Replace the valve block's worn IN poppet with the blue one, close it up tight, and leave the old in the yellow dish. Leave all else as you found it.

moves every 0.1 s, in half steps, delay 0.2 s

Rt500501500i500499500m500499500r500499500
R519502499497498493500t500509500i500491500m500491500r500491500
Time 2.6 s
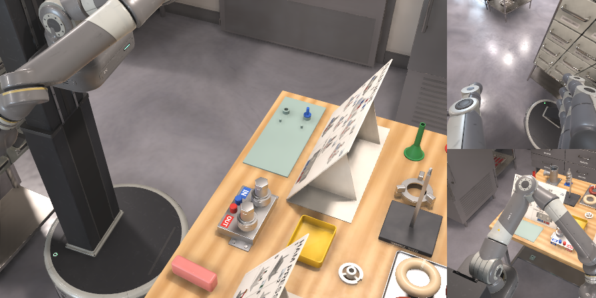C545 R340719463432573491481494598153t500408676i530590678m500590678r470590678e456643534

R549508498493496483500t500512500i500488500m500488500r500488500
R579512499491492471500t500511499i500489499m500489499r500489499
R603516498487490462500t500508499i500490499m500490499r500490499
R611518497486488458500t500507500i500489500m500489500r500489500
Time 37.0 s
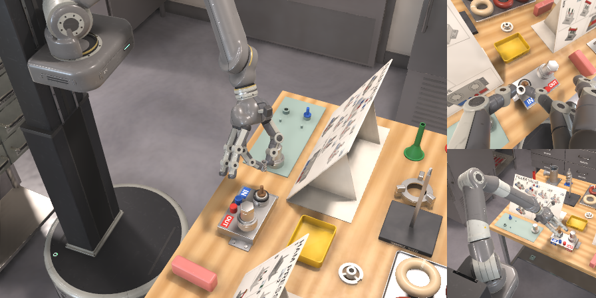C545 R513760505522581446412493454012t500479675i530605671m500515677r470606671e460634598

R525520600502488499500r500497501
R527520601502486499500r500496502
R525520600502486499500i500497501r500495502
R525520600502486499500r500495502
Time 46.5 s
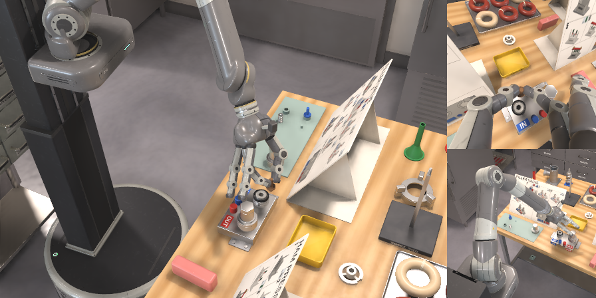C545 R517759484531579446417494444004t500485675i530605672m500512677r470608670e460630576

R547508438501476497500r500493504
R551520443501482497500
R552532451501486497500
R548540457499490498500
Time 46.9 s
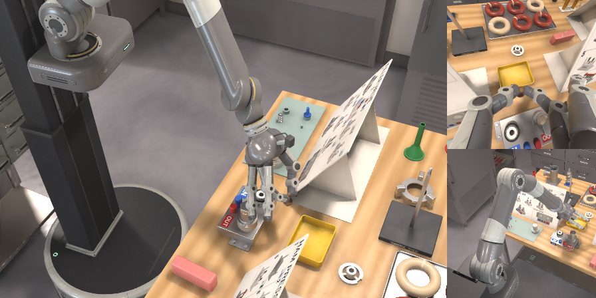C545 R527760471540579454429495430004t500485675i530603674m500512677r470602674e455630552

R545546463
R544546470501498497500r500498501
R534540478
R525528486
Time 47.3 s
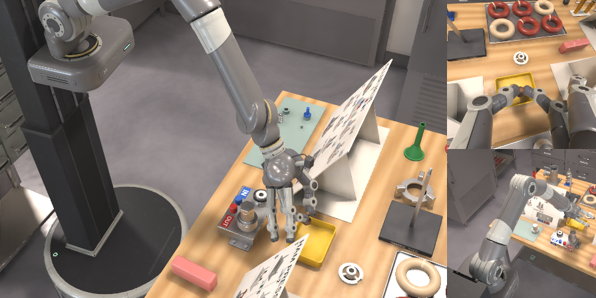C545 R538769462543579456433495426004t500485675i530603674m500512677r470599675e458641540

R515516494
R507508497
R502504499
R500502500
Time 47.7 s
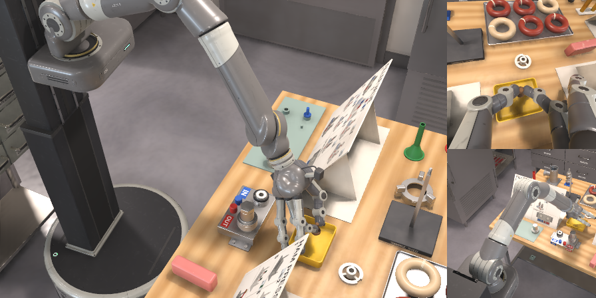C545 R543774459544579456434496425004t500485675i530603674m500512677r470597676e461649536

hold
hold
hold
R498520501
R496542501
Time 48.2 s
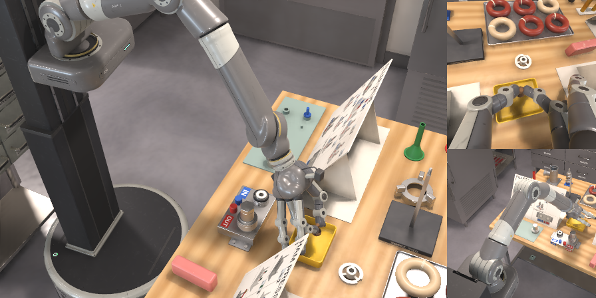C545 R543774459544579456433496425004t500485675i530603674m500512677r470597676e461650536

R496552501
R498546501
R498534501
R500520500
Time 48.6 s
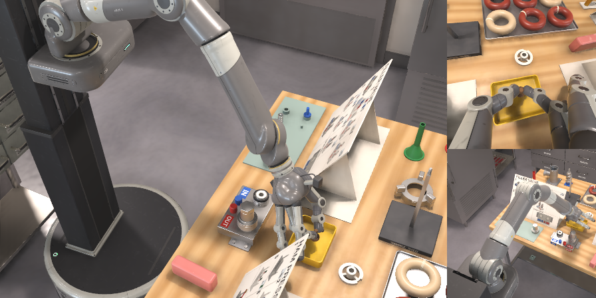C545 R543782459544579457434496425004t500485675i530603674m500512677r470597676e463655535

R501512502
R501506502
hold
hold
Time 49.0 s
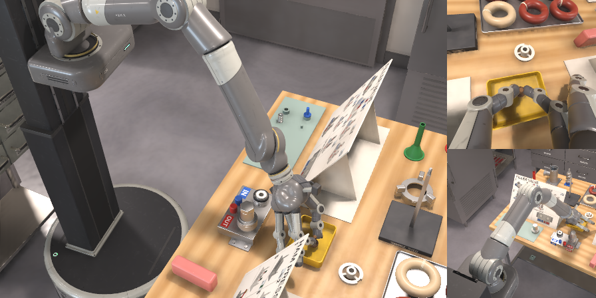C545 R543788459544579456433496425004t500485675i530603674m500512677r470597676e464659534

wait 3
Rt500505498i500503498m500492497
Rt500501500i500501500m500499500
R500500500500498500500t500498500m500501500
Rt500497500m500503500
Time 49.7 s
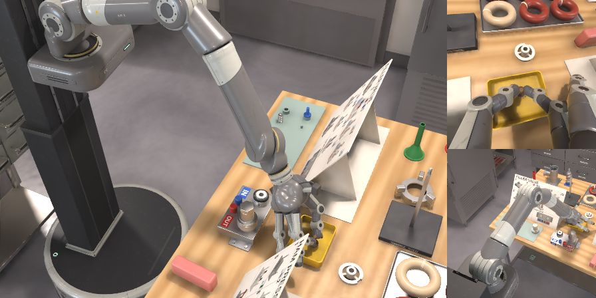C545 R543788459544579456433496425005t500484675i530602674m500512678r470597676e464659534

Rt500496500m500503500
Rt500491500i500506496m500509500r500508496
Ri500514491m500509500r500516491
Rr500520487
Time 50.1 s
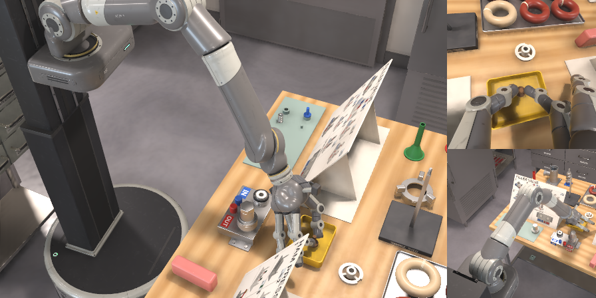C545 R543788459544579457434496425012t500481675i530603673m500516678r470598676e464659533

R499500498i500512491r500516488
R500490500t500499500i500510492m500501500r500510492
R496464501i500508493r500508493
R493438503i500506495r500508493
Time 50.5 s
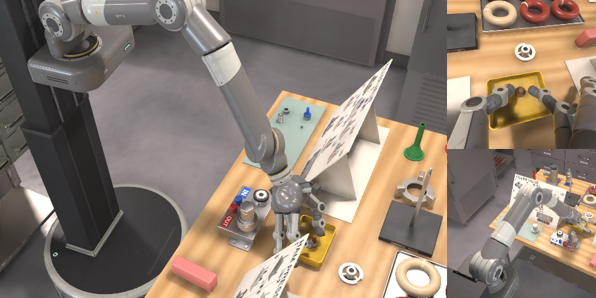C545 R543788459544579457434496425027t500474676i530617663m500524678r470615665e464659533

R488424507r500508493
R482420514r500508493
R470422523r500505496
R454432536r500503497
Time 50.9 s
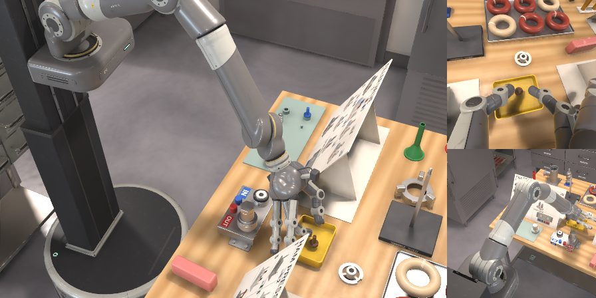C545 R541773460545578457434496425027t500474676i530625657m500524678r470621661e460649535

R438446549
R432460562
R440474576501498502500
R456486589501496502500
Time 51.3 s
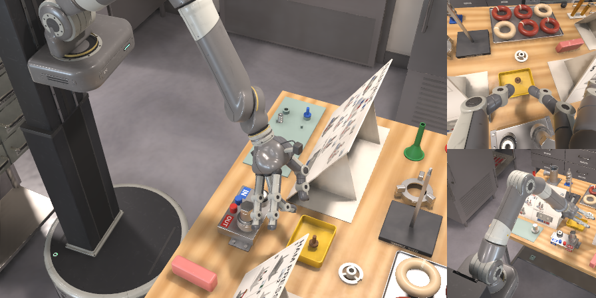C545 R529760469545578456434496425027t500474676i530625657m500524678r470625657e452632541

R479496599501494502500
R498504604501490502500
R514510604501490502500e513490559
R523512601501490502500e519498564
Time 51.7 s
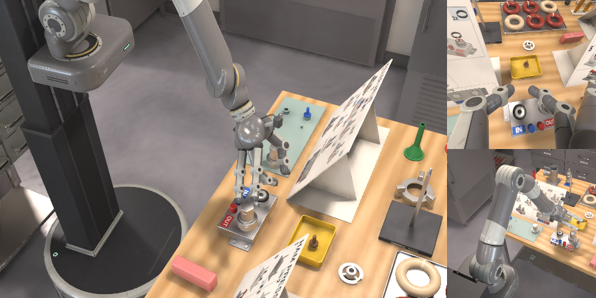C545 R521757489546578458437496422027t500474676i530625657m500524678r470625656e446621550

R531514600500488500500e519502559
R535514598502488499500e520506556
R536514596502488499500e520508556
R538514595500488500500e518510557
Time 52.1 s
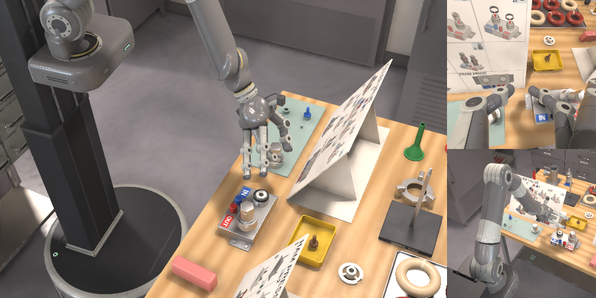C545 R526759512549579463444496417027t500474676i530625657m500524678r470625656e449619563

R537514597500490500500e517514558
R536514596500490500500e515514559
R536514596499488498500e514516561
R536514596499488498500e512518562
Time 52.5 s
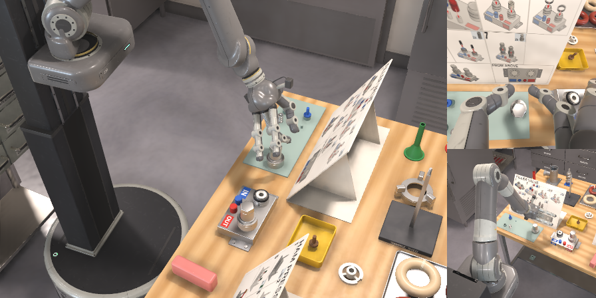C545 R534762534552579467452496413027t500474676i530625657m500524678r470625656e453622577

R537514597499488498500
R537514597499488498500
R534516596499488498500
R536514596499488498500
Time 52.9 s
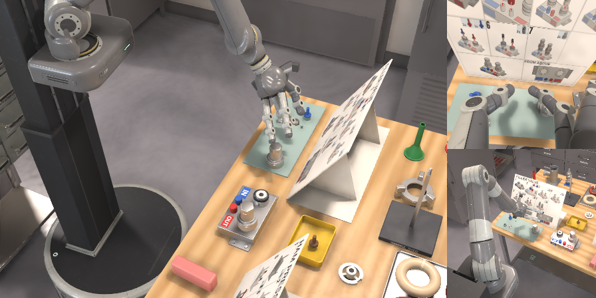C545 R541766556556578472460496409027t500474676i530625657m500524678r470625656e455626591

R536514596499488498500
R533520588499490498500
R528536571499492498500
R523544547499494498500
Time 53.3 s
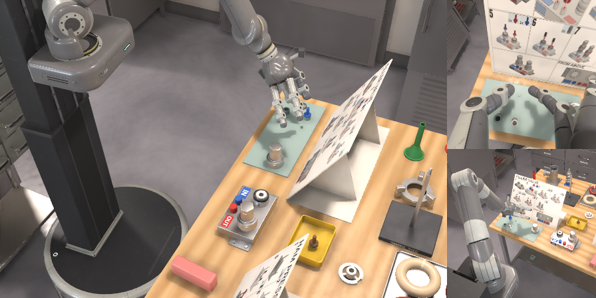C545 R548769578559577477468496405027t500474676i530625657m500524678r470625656e456631605

R514542520
R506532504
R501520497
R502508499
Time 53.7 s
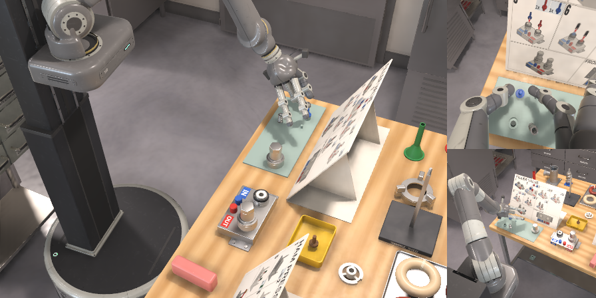C545 R553778586560577478471495404027t500474676i530625657m500524678r470625656e459641612

R500502500
hold
R499500498
hold
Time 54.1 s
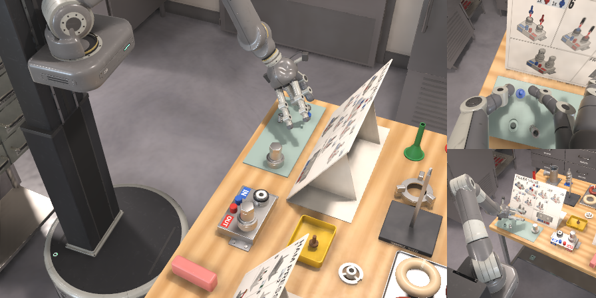C545 R553780586561577478471496404027t500474676i530625657m500524678r470625656e461643611

hold
hold
R497514499m500499500
R497528497t500503499i500499501m500494498r500497502
R499532498t500502500i500500499m500498500r500500501
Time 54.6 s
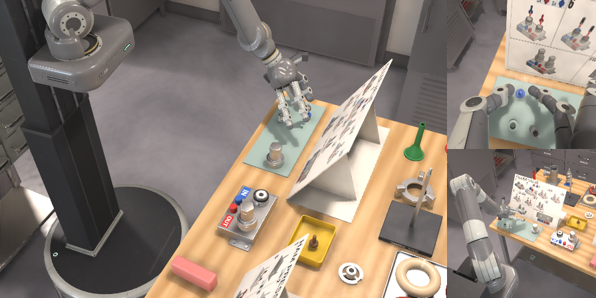C545 R553780586561577478471496404027t500474676i530625657m500524678r470625656e461643611

R500524500t500503499i500499501m500496499r500499501
R497512499t500502501i500501499m500499501r500502499
Rt500503501m500497501
R500500500500498500500t500503501m500497501
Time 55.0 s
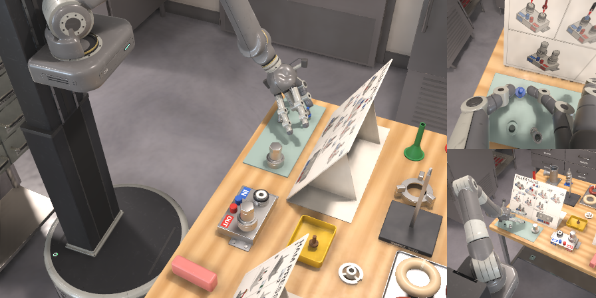C545 R553786586561577478471496404022t500476675i530622659m500521677r470624657e464647610

Rt500505500i500502498m500496500
Rt500505500m500495500
Rt500505500m500495500
Rt500505500m500495500
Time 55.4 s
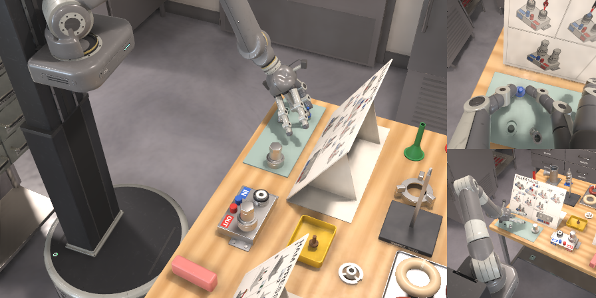C545 R552787586561577479472496404015t500479676i530623659m500517678r470625657e464647609

Rt500505500m500495500
Rt500502499m500496499
Rt500506497i500499500m500490495r500497503
R500496500500502500500t500510495i500496504m500484492r500493506
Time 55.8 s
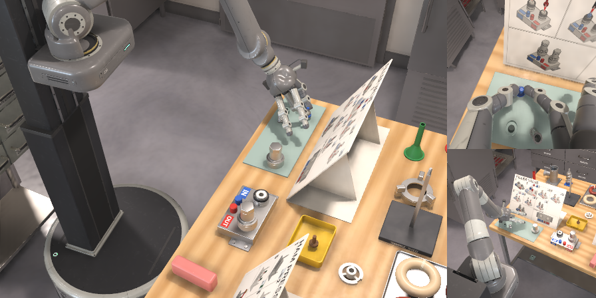C545 R552787586561577479472496404007t500484676i530622659m500514679r470625657e464647609

R500474500504506499500t500511495i500492506m500483492r500492507
R501450497507508497500t500511495i500493506m500483492r500492506
R496440480508514499500t500511496i500492506r500492506
R493440460506518500500i500492505r500492506
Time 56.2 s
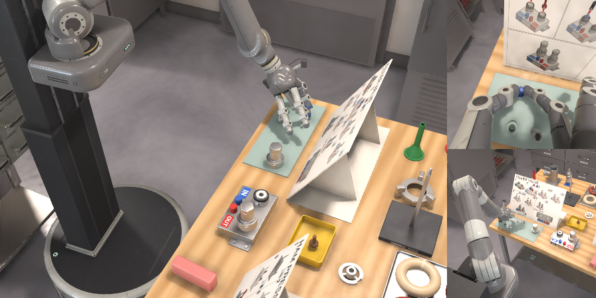C545 R553784586561576479470497405005t500485675i530617664m500512678r470620661e463645610

R490450437503518503500i500493505r500492505
R485464413502520506500i500496502r500492505
R485474403500520506500i500496502
R484476399498520507500i500499501r500493504
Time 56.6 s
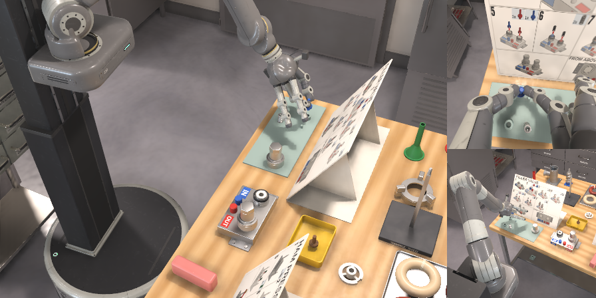C545 R551772577558578475459501409004t500485675i530607670m500512678r470611668e458636608

R481478402498522507500i500496502
R477478404498522505500
R471482406497522503500i500502499r500496502
R466484404497524503500
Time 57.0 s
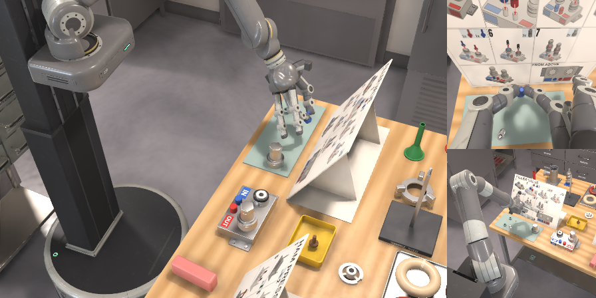C545 R548766555550580467445499417004t500485675i530606671m500512678r470602673e457635607

R459486407497526503500
R452488412497526503500r500498501e507510497
R444492414496526501500e507506491
R440494414496526500500e509510496
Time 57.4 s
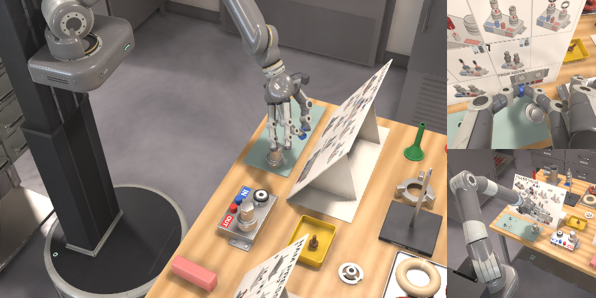C545 R541762534541581457431497428004t500485675i530605672m500512678r470599675e459637608

R437498422496524500500e509512496
R434500425496526500500
R431500424495526498500
R432504426495524498500
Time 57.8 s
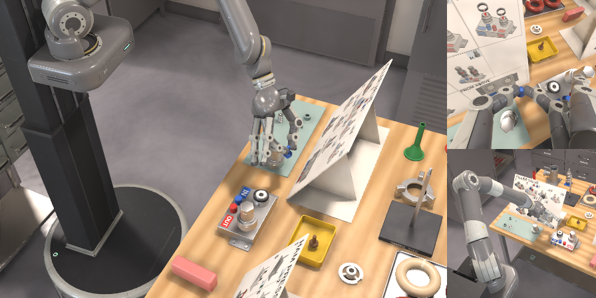C545 R528761515531580449418495443004t500485675i530606672m500512678r470598675e460638605

R441518437495522498500
R455534451495518498500
R475538475
R490534491
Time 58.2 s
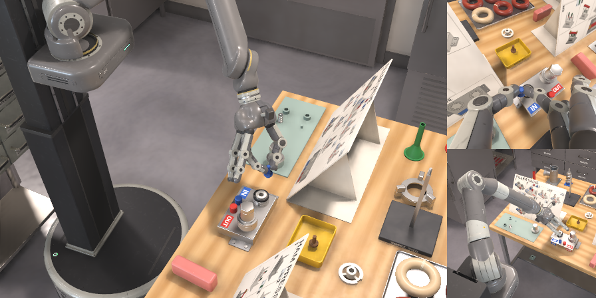C545 R514763498523577441409496459004t500485675i530606672m500512678r470598676e463640601

R497522497
R500512500
R501506502500502500500
hold
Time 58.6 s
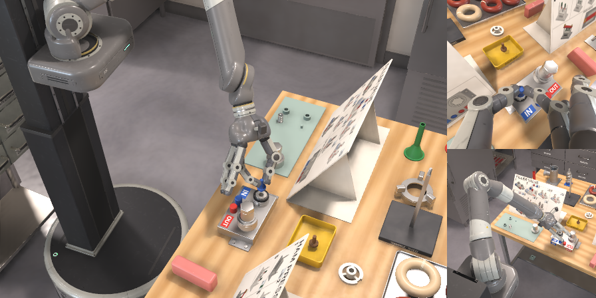C545 R510770494521577439407496463004t500485675i530606671m500512678r470598676e466644596

hold
hold
hold
R500510500
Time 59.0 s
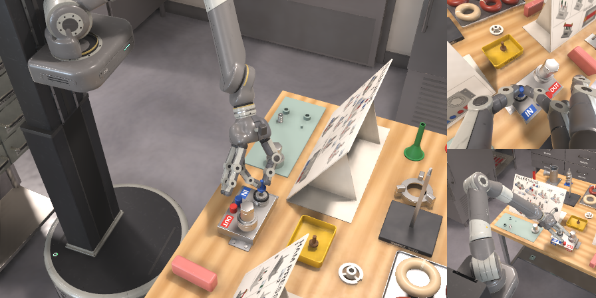C545 R511771494520577439407496464004t500485675i530606671m500512678r470598676e467645597

R497522499
R497524499
R500520500
R500512500
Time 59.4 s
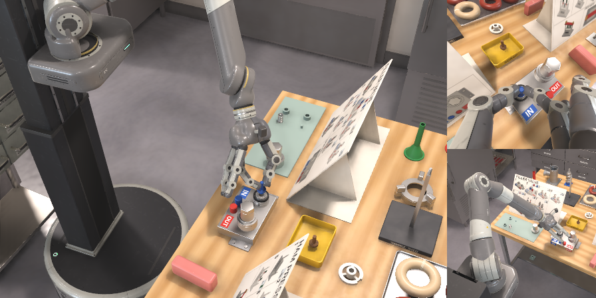C545 R510773494520577439407496464004t500485675i530606671m500512678r470598676e468646595

R500506500
hold
hold
R500500500
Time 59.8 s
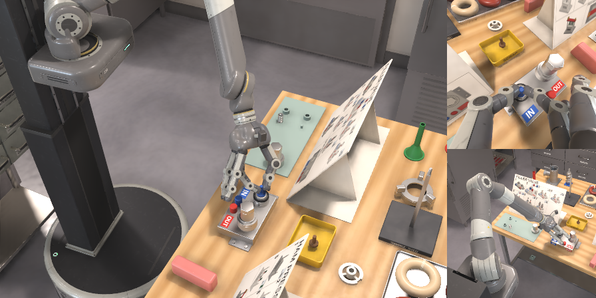C545 R510776494520577439407496464004t500485675i530606671m500512678r470598676e469648594

hold
hold
Rt500505498i500501499m500491497
R500500500500498500500t500499500i500501500m500499500
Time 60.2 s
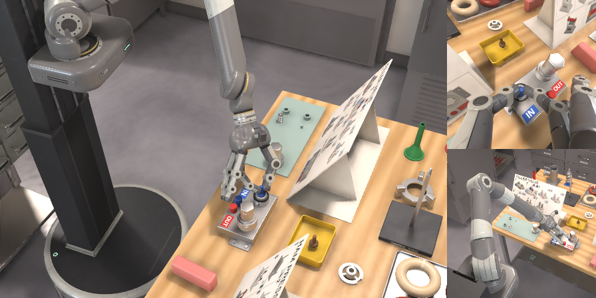C545 R510776494520577439407496464004t500485675i530606671m500512678r470598676e469648594

Rt500498500m500501500
Rt500497500m500503500
Rt500497500i500501499m500504500
Rt500492500i500505497m500509500r500508496
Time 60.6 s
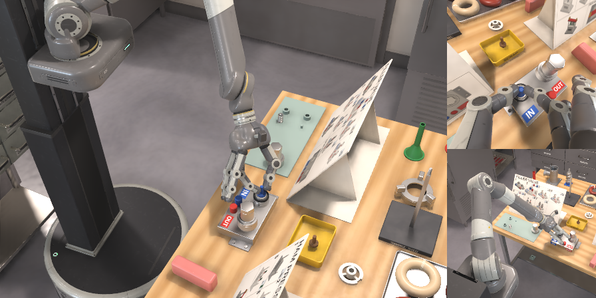C545 R510776494521577439407496463008t500483676i530606672m500514678r470598676e469647593

Rt500492500i500512492m500509500r500516491
Ri500513490r500516490
Ri500511491r500512491
Ri500509492r500506495
